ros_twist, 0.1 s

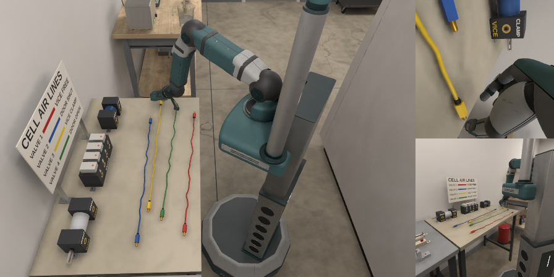R 670 -121 48, 34 -56 -75, 85 53 -1, 21, tips 15 22 125, 16 72 126, 6 43 74. Base. Camera -170 784 1107, 33 -57 -75, -86 -52 1

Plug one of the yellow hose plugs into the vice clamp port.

twist: {linear: {x: 0.000, y: -0.001, z: -0.095}, angular: {x: 0.00, y: 0.00, z: 0.00}}
gripper: {position: 0.014}
thumb: {thumb_x: 0.000, thumb_y: 0.014, thumb_z: 0.000}
index: {index_x: 0.000, index_y: -0.014, index_z: 0.000}
middle: {middle_x: 0.000, middle_y: 0.000, middle_z: 0.000}
cmd_vel: {linear: {x: 0.000, y: 0.000}, angular: {z: 0.00}}
